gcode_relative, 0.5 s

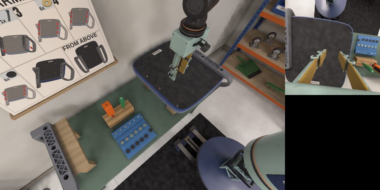R 125 -644 306, -2 0 -100, 100 -1 -2, 58. Base. Camera 544 -409 841, -31 -39 -87, -78 63 -1

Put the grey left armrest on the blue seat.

G91 G1 X114.6 Y-7.9 Z0.1
